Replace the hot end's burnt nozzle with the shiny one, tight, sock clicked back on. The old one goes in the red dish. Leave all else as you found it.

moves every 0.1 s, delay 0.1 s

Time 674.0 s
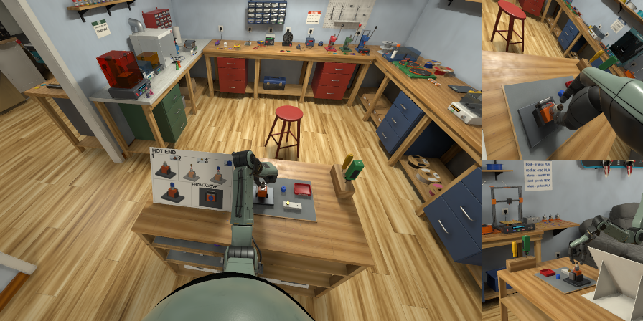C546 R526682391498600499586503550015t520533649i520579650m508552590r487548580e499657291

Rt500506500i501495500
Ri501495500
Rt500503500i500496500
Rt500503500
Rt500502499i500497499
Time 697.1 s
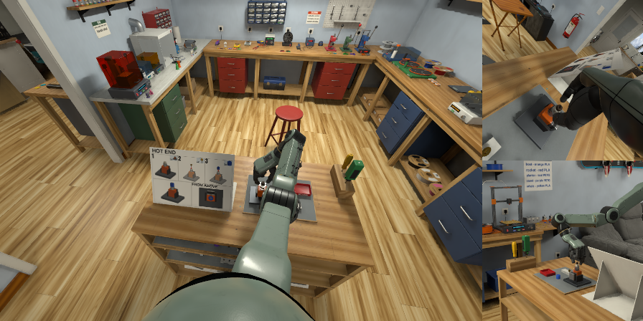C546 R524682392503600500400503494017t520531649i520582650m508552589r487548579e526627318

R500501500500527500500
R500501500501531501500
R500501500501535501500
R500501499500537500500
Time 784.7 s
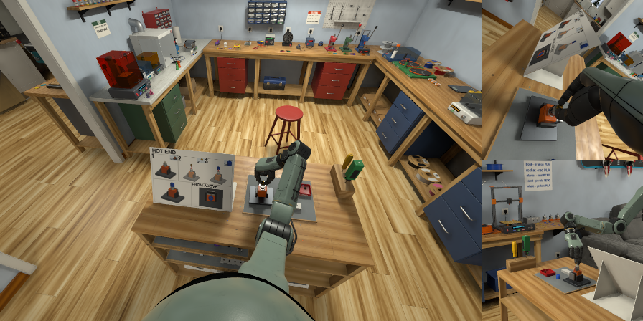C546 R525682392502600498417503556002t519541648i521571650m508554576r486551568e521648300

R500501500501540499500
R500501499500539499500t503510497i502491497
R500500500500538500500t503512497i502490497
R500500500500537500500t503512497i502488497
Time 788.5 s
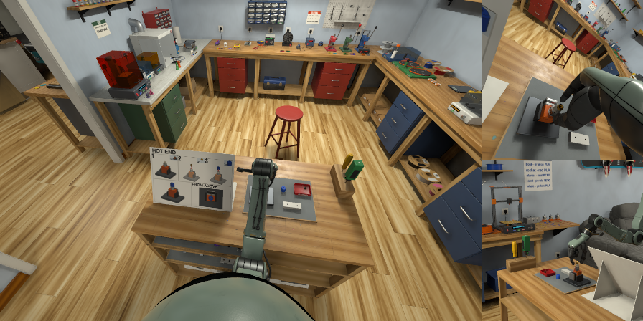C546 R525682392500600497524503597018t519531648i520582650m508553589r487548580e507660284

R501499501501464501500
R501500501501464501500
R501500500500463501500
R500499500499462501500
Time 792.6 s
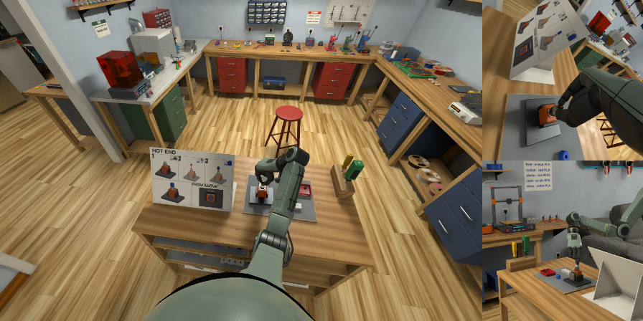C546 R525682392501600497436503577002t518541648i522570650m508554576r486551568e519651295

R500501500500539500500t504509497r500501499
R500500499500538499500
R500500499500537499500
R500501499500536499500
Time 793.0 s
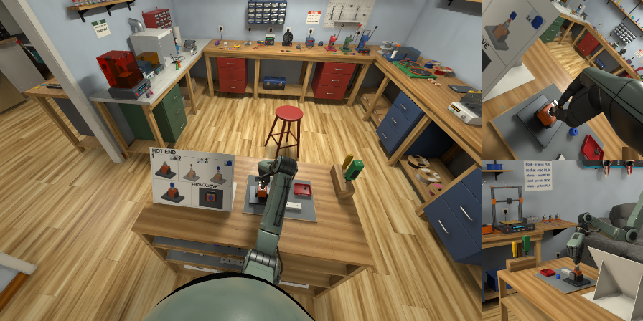C546 R526682392499600497491503600002t519541647i522570650m508554575r486552567e511659286

R500501499500536499500
R499501499500536499500
R499501499499536499500
R499501500499536499500
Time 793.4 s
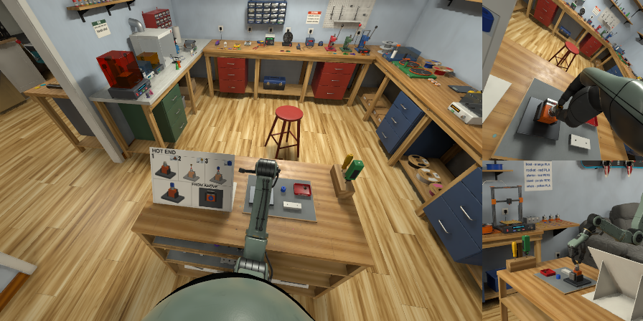C546 R526682392497600498545503589002t519542647i522570650m508554575r486552567e504660284

R499501500499537499500
R499500499499534499500
R499500500498527499500
R499500500498518499500
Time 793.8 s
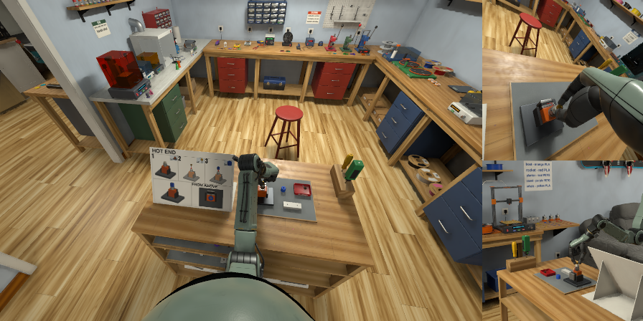C546 R526682391497600500583503556002t519541647i522570650m508554575r486552567e500658290

R499500500499508499500
R499500500499502499500t504510498
hold
hold
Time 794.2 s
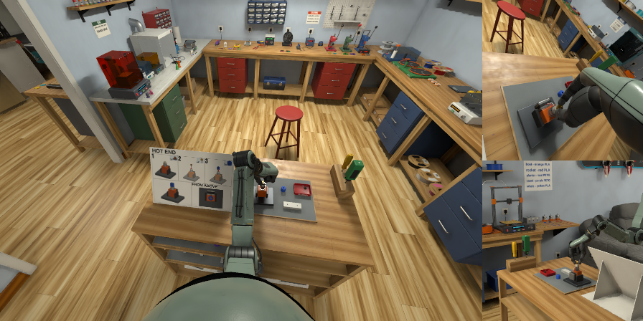C546 R526682391498600499587502550002t520541648i522570650m508554575r486552567e499657292

Rt502505498i500494498
Rt500500499i500499500
Rt500499500i500501500
Rt500499500
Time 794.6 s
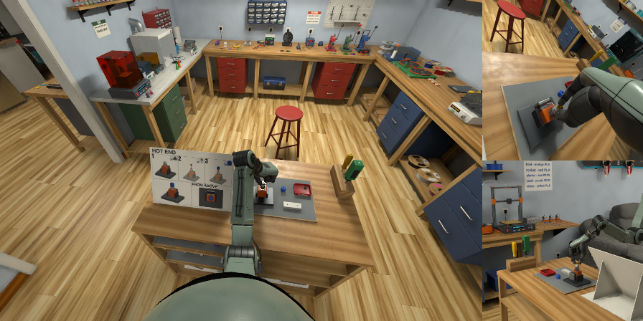C546 R526682391498600499587503550005t519540648i522572650m508554575r486552567e499657292

Rt500499500i500501500
Rt500499500
Rt500496500i500504500
Rt500491500i498511499m500499506r500498505
Rt500492501m500499505r500497508
Ri498506500m500499509r500497509
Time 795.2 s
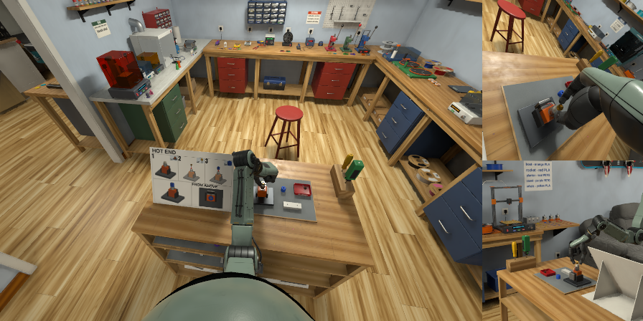C546 R526682391498600499587503550016t519532648i520581649m508553580r487550572e499657292

Rm500500505r500499507
Rm500501505
R500500500500495500500i500499500m500500503r500500503
R500500500500484500500m500500503
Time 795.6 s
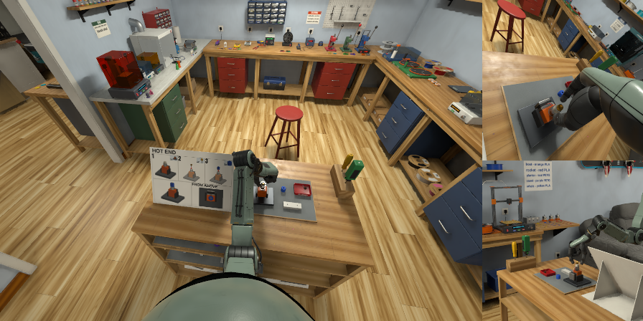C546 R526682391498600499585503553019t519530649i520582650m508553586r487549579e499657291

R500500500500474500500
R500500500500468500500m499500502
R501500500501466500500m499500502
R501500500501465501500
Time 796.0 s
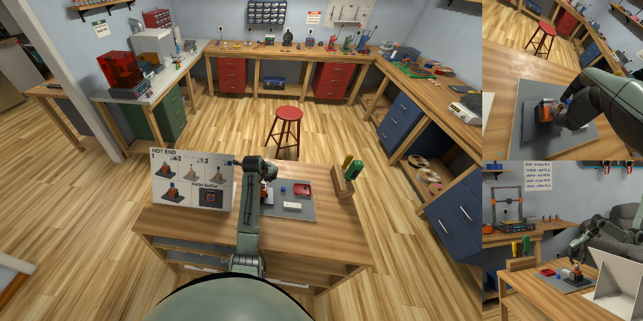C546 R526682392499600497553503585018t519530649i520582650m508553588r487548580e503660285

R501500500500465501500
R501499500500465501500m500500501
R500499500501464501500
R500500500501463501500
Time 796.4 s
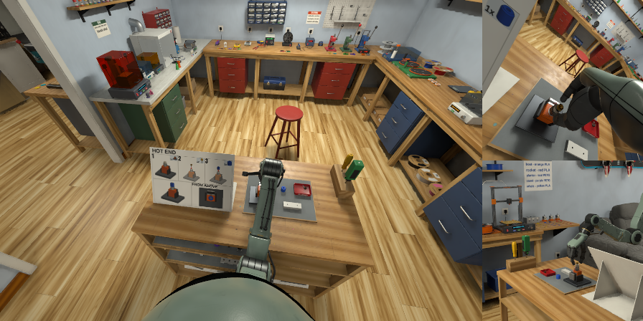C546 R525682392500600497501503600018t519530649i520582650m508552589r487548580e509660285

R501500501500463501500
R501500501500463501500
R501500500500462501500
R500499500500461501500
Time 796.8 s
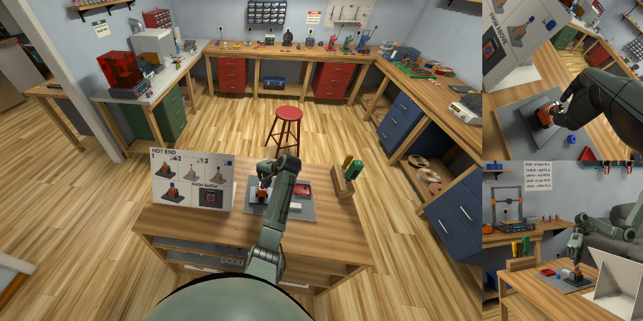C546 R525682392502600498446503584018t519530649i520582650m508552589r487548580e517654292

R500499501500461500500
R500499500499461500500
R500499500499461501500
R500499501499464501500
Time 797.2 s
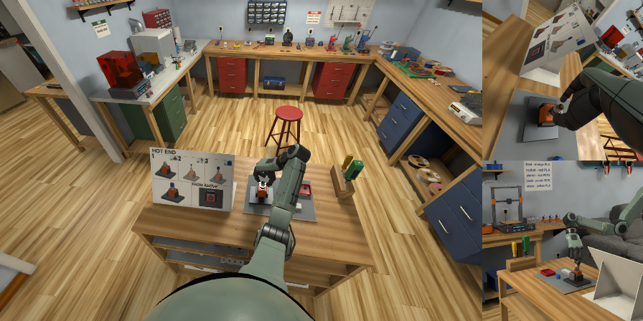C546 R525682392503600499408503538018t519530649i520582650m508552589r487548580e524641306

R499499500499468500500
R499499500500469500500t501501500
R500499500500471500500i500499500
R500499500500474500500t501505499i501495499m500500499r500500499
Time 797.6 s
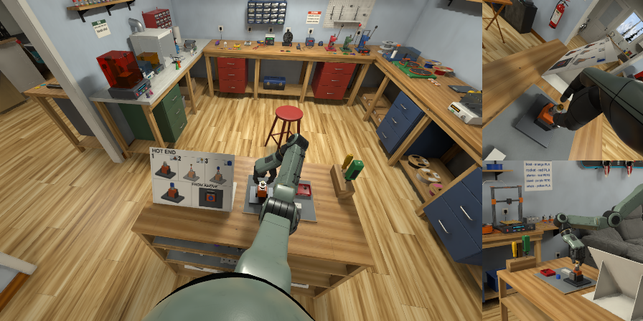C546 R525682392502600501400503490018t520531649i520582650m508552589r487548580e526626319

R500499500500482500500t500503500i500497500m500500501r500500501
R500499500499492499500t500504499i500496499m500500499r500500499
Rt500507498i500493498m500500497r500500497
R500499500500500500500t500499500i500499500m500501500r500500499
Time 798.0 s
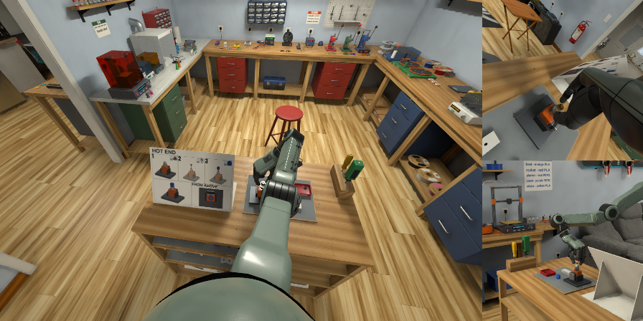C546 R524682392503600500404503474010t520536648i521577649m508552588r487549579e526618324

Rt500502500i500497500m500501500
Rt499495502i499505502m500500501
Rt500500501i500500501m500500502r500500502
Rt500503501i500497501r500500501
Rt500506500i501494500m500500501
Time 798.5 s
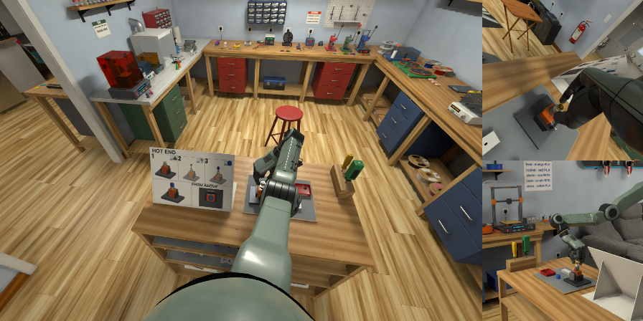C546 R525682392503600500404503474011t520536649i521577651m508553589r487548580e526618324

Rt500505500i501494500
Rt500503499i501496499
Rt500506498i501493498m500500498r500500498
Rt501510497i502489496m500499496r500500496
Rt501510497
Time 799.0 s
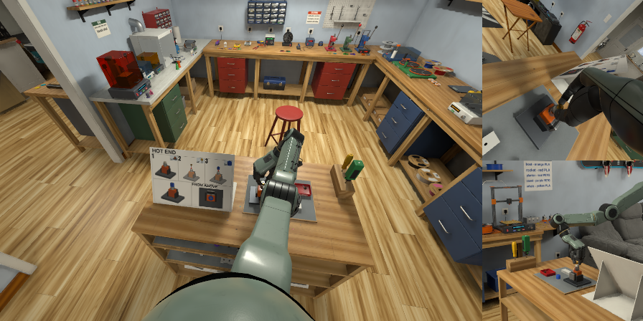C546 R525682392503600500404503474002t520541648i522571650m508553589r487548579e526618324

R500499500500506500500i501490497m500500496r500500496
R500499500500514500500m500500496r500500497
R500499500500522500500t501510497i501490497m500500496r500500497
R500499500501528500500m500500496r500501497
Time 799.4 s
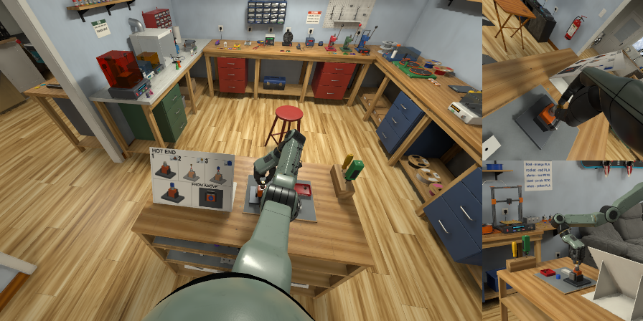C546 R524682392503600500401503488001t520542648i521571650m508552583r487549574e526627318

R500500500501530500500t501511497i502489496m500500496r500501497
R500500500500532500500m500500496r500501497
R500500500500534500500m500500496r500501497
R500500500501537500500
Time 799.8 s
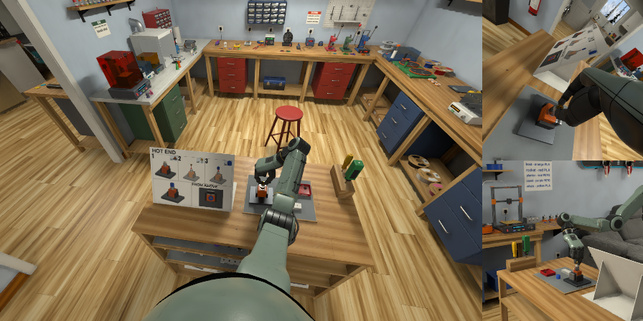C546 R525682392503600498407503536001t520542648i522570650m508552579r487550570e523642305

R500500500501540500500m500501498r500501498
R500500500500540500500
R500500500500539500500
R500500500500539500500
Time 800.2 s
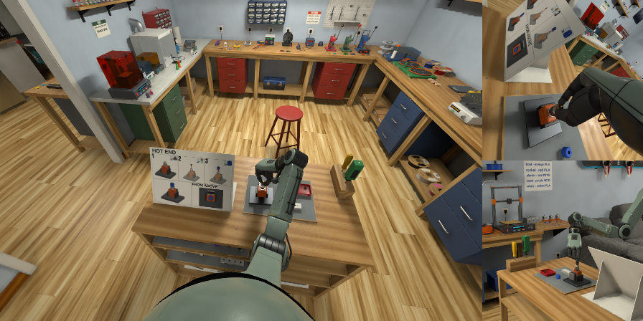C546 R525682392501600497444503583002t520541648i522570650m508553576r487551568e517654292

R500499499500538500500
R500499499501537499500
R500500500501536499500
R500500500500536500500
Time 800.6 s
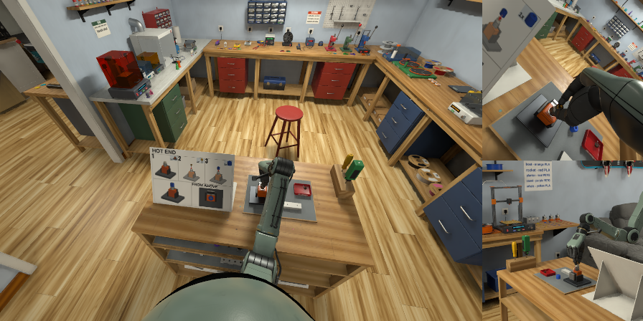C546 R526682392500600497500503600002t519542648i522570650m508553576r487551568e509660284

R499500500500536500500
R499500500500535499500
R499500500499536499500
R500500500499537499500
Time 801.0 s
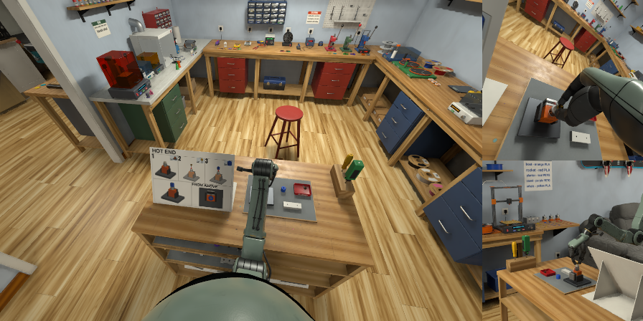C546 R526682392498600498552502585002t519542648i522570650m508553576r487551568e502660285

R500500500499533499500
R499500500499526500500
R499500500499517500500
R500499499499508500500
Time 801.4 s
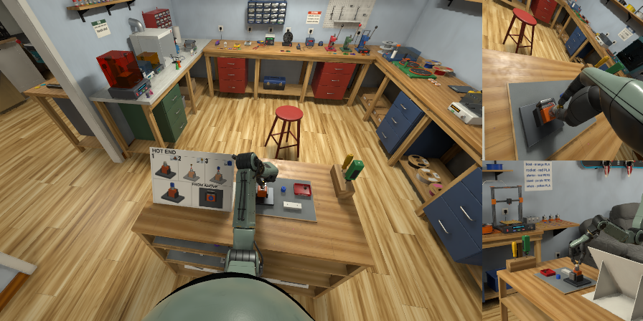C546 R526682391497600499585503553002t519542648i522570649m508553576r487551568e499657291

Rt503511497i501490497m500501500r500501499
hold
hold
R500500500
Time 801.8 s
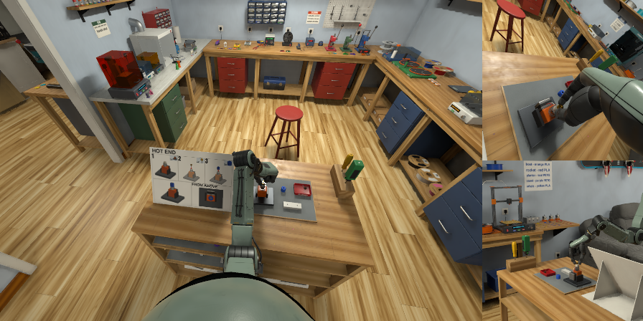C546 R526682391497600499587503550002t520542648i522571650m508554576r487552567e499657292

Rt501508498i501492498
Rt500503499i500497499
Rt500499500i500501500
hold
Rt500499500i500501500
Ri500501500
Rt500497500i499503500
Rt500492500i499508500m500499503r500498504
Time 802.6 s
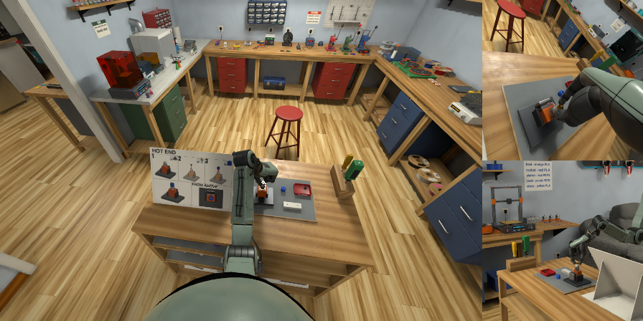C546 R526682391497600499587503550005t519540648i521573650m508554576r487552567e499656292

Rt500491500i499509500m500499504r500497507
Ri499506500m500499509r500498509
Rm500499505r500499507
Rm500500503r500500506
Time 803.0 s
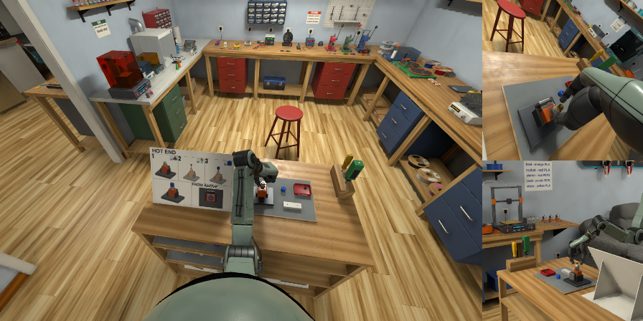C546 R526682391497600498587503550017t519531648i520582650m508553583r487549575e499656292

R500500500500498500500m500500503
R500500500500488500500m500501504r500500502
R500500500501478500500m500500503
R500499499501471500500m500500503
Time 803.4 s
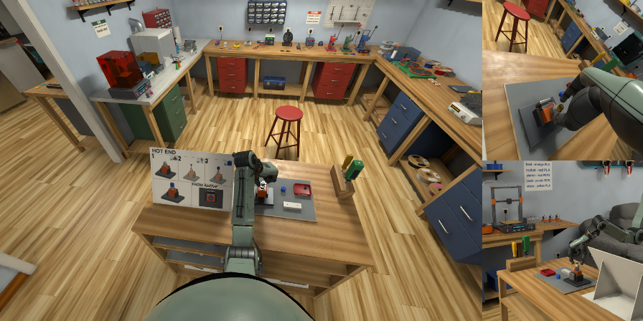C546 R526682391498600498579503561018t519530648i520582650m508553587r487549579e500658288

R501499499500466500500
R501500500500464500500m500500502
R501500501501465500500
R500500501501465501500
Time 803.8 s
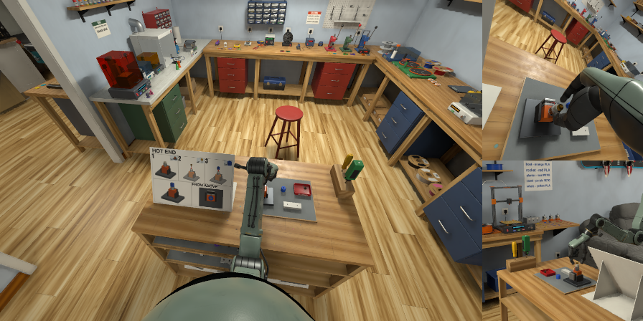C546 R526682392500600497539503592018t519530648i520582650m508552589r487549579e505660284

R500499500500464501500
R501499500500464501500
R501500501500464501500
R500500501500463501500
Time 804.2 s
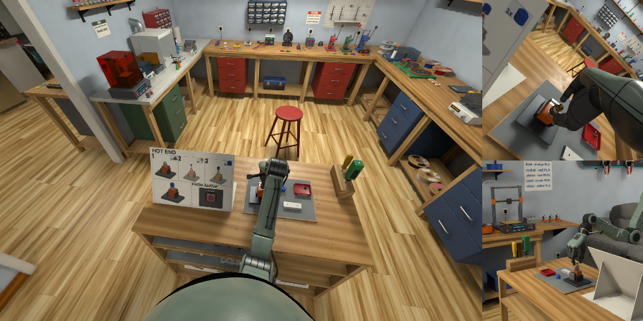C546 R525682392501600497485503599018t519530648i520582650m508552589r487549579e512658287

R500499500500462501500
R500499500500461501500
R501499500500461501500
R501499501500461501500
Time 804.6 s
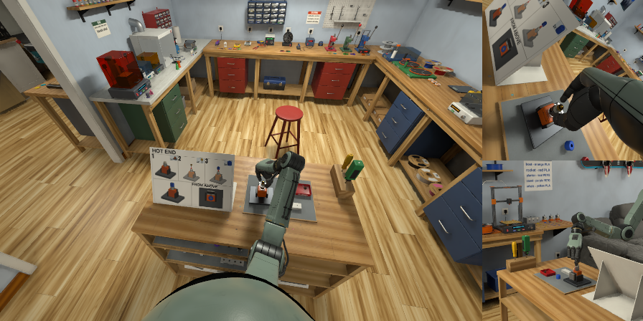C546 R525682392503600498433503574018t519530648i520582650m508552589r487549579e520650297

R500499501499460501500
R499499500499463500500
R499499500500467500500
R499499500499468500500
